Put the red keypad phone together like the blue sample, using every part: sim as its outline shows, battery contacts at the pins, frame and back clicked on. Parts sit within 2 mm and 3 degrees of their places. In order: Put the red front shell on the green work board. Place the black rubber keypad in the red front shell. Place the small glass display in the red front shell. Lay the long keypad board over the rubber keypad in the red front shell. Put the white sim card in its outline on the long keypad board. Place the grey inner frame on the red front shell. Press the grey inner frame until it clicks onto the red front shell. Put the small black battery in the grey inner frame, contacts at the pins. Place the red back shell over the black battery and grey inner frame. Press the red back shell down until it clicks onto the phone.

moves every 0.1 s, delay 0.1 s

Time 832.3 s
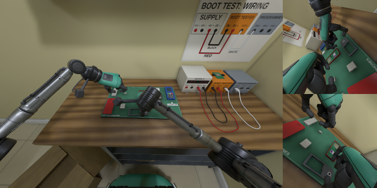C546 R498606327500600499496501600029t516516607i516577608m506543574r491540566l479539560e569595271 L465593346504594534400504501011t518471607i517435608m506457574r490460566l478461559e393571268 E500536

R494509498 L488498498
hold
hold
hold
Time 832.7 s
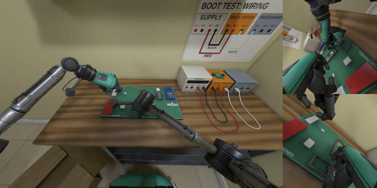C546 R497609327500600499497501600029t516516607i516577608m506543574r491540566l479539560e568595270 L461592346504594534400503504011t518471607i517435608m506457574r490460566l478461559e392571267 E500536

R500507500501500500500
R500513501
R500513501501500501500
R500508501
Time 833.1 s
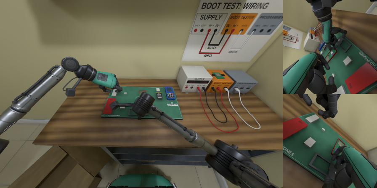C546 R497613327500600500497500600029t516516607i516577608m506543574r491540566l479539560e569596268 L461592346504594534400502504011t518471607i517435608m506457574r490460566l478461559e392571267 E500536

R501505500
hold
hold
hold
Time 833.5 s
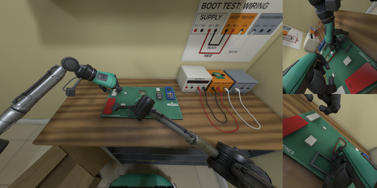C546 R497615327499600501497499600029t516516607i516577608m506543574r491540566l479539560e570597268 L461592346504594534400502504011t518471607i517435608m506457574r490460566l478461559e392571267 E500536

Rt500505500i500495500
hold
Ri500495500
Rt500499499i500499499
Rt500502499i500497499m500500498r499500498l500500499
Rm500500497r500500497l500500497
Rm500500497
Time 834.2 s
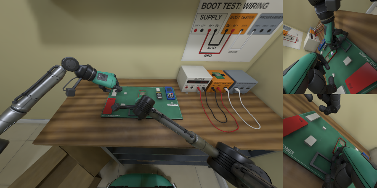C546 R497615327499600501497499600024t516519607i516573608m506543573r490540564l479539558e570597268 L461592346504594534400502504011t518471607i517435608m506457574r490460566l478461559e392571267 E500536

Rm500500497r500500497l500500497
Rm500500497l500501498
Rm500500497r500501498
hold
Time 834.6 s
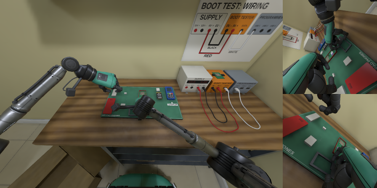C546 R497614327499600501497499600024t516519607i516573608m506543568r490541561l479540555e570597268 L461592346504594534400502504011t518471607i517435608m506457574r490460566l478461559e392571267 E500536

R500499500
R500498500m500501499r499501499l500500499
R500495500
R500492500
R500489500
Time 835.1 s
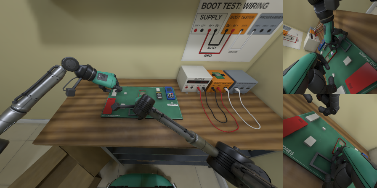C546 R497613327499600501497499600025t516519607i516574608m506544567r490541560l478540555e569596268 L461592346504594534400502504011t518471607i517435608m506457574r490460566l478461559e392571267 E500536

R500486500e499496508
R500485502500498500500
R501486506500495500500
R502488509500491500500
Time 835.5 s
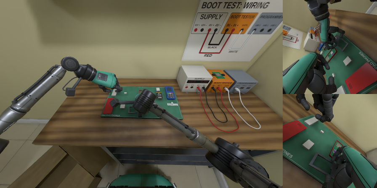C546 R497607328499600501494499600025t516519607i516574608m506544567r490541560l478540554e569594271 L461592345504594534400502504011t518471607i517435608m506457574r490460566l478461559e392571267 E500536

R502491511500486501500
R502494511501482501500
R502496512501481501500
R502497512501480501500
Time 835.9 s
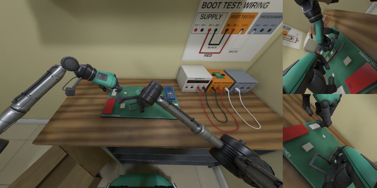C546 R497604333499600501471499596025t516519607i516574608m506544567r490541560l478540554e574591273 L461592345504594534400502504011t518471607i517435608m506457574r490460566l478461559e392571267 E500536

R502497512501480502500
R502498512501481501500
R502498512501481501500
R502498512501481501500
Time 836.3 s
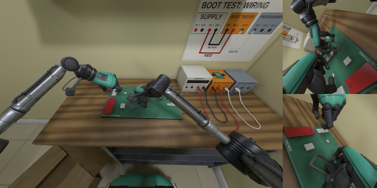C546 R498603338497600501445497584025t516519607i516574608m506544567r490541560l478540554e578588275 L461592345504594534400502504011t518471607i517435608m506457574r490460566l478461559e392571267 E500536

R502499512500481502500
R502499513500481502500
R502500512501481501500
R502500512501481501500
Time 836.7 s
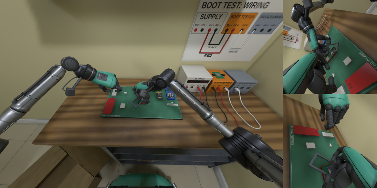C546 R499603343495600501425496566024t516519607i516574608m506544567r490541560l478540554e580585277 L461592345504594534400502504011t518471607i517435608m506457574r490460566l478461559e392571267 E500536

R502500512501480501500
R501500512501480501500
R502501512501481501500
R502502512501481501500
